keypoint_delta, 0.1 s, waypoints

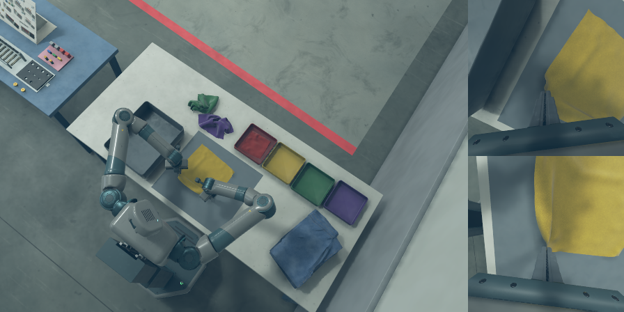R -39 2127 505, 0 100 0, 67 0 74, 2. L -234 2125 660, 0 100 0, 100 0 4, 2. Base. Camera 2976, 5 94 34, 100 -5 0

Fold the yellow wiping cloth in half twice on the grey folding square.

R515462520503500503498501496 L521455524495500499504500500 B500499500
